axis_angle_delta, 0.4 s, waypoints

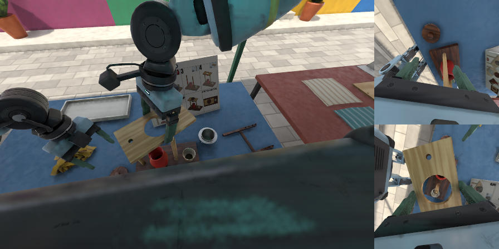R 327 39 319, -14 22 -97, 87 50 -1, 103. L 326 248 201, -13 -24 -96, 87 -50 1, 85. Base. Camera 124 -12 598, 56 -9 -83, -16 -99 0

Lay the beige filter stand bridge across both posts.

right position: -0.1 2.3 -3.2; rotation: -0.01 0.01 -1.00 17.5; gripper: 8.9
left position: 0.0 0.0 -0.1; rotation: 0.99 -0.03 0.10 0.7
base: 0.0 0.0 0.0
